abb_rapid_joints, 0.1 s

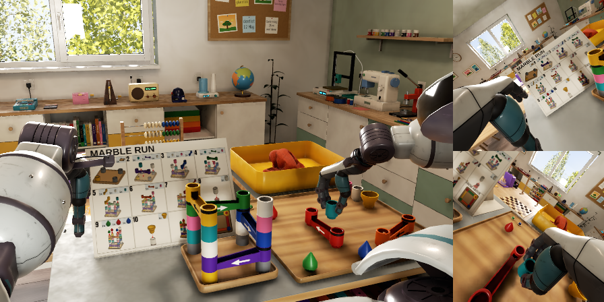R joints 140 63 -104 119 63 -66 62, 743 -266 84, 0 0 -100, 100 1 0, 28, tips 22 34 153, 33 82 154, 9 82 154. L joints 115 74 -62 101 81 -59 12, 807 445 205, 20 -6 -98, -94 26 -21, 119, tips 22 14 152, 30 -130 154, 6 -130 154. Torso joints 275. Camera -97 578 604, 83 -47 -29, -49 -87 1
T_ROB_R: MoveAbsJ [140.5,63.4,-103.9,118.5,62.5,-65.6,62.1], vmax, fine, tool0;
T_ROB_R: g_MoveTo 28.3;
T_ROB_R: Set_thumb [21.5,33.6,152.5];
T_ROB_R: Set_index [33.4,82.3,154.1];
T_ROB_R: Set_middle [8.6,82.2,154.0];
T_ROB_L: MoveAbsJ [115.2,73.6,-62.3,100.5,80.7,-59.2,12.1], vmax, fine, tool0;
T_ROB_L: g_MoveTo 119.0;
T_ROB_L: Set_thumb [21.5,13.6,151.9];
T_ROB_L: Set_index [29.9,-129.6,153.6];
T_ROB_L: Set_middle [5.8,-130.1,154.5];
Set_torso [275.1];

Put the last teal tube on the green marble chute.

T_ROB_R: MoveAbsJ [144.3,58.6,-102.5,117.7,66.4,-69.7,64.2], vmax, fine, tool0;
T_ROB_R: g_MoveTo 13.5;
T_ROB_R: Set_thumb [23.6,59.6,144.0];
T_ROB_R: Set_index [32.0,69.0,150.2];
T_ROB_R: Set_middle [7.8,68.8,149.1];
T_ROB_L: MoveAbsJ [115.6,73.6,-62.0,100.4,80.8,-59.5,12.0], vmax, fine, tool0;
Set_torso [271.6];
